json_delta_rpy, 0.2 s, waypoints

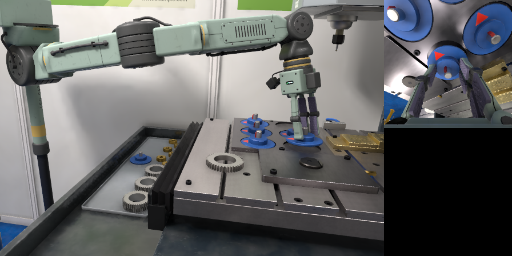R 948 -19 903, 21 -16 -96, 62 79 1, 45. Base. Camera 774 -747 1111, -14 95 -29, 99 16 4

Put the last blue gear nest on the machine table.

{"arm": {"position": {"x": -1.2, "y": -0.8, "z": -9.0}, "grip": 0.29}}
